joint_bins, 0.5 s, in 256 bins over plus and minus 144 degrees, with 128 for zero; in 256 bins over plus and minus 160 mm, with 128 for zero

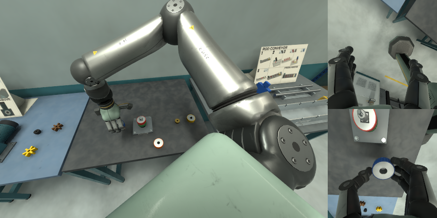R joints 114 14 -114 102 -67 19 17, 496 -34 122, 0 0 -100, -94 33 0, 49, tips 0 -32 145, 23 27 146, 0 35 147, -23 27 145. L joints 14 143 -3 120 -71 51 -149, 344 444 353, 0 0 -100, 0 -100 0, 126, tips 0 76 145, 23 -74 147, 0 -74 147, -23 -74 147. Torso joints 730. Base. Head -36 50. Camera 116 -43 602, 52 -38 -77, -59 -81 0

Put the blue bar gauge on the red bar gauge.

132 141 125 135 127 128 121 69 128 128 128 128 128 128 128 128 128 128 127 128 128 128 128 128 128 128 128 255 128 128 128 128 128 128 128 128 128 128 128 128 128 128 128 128 128 128
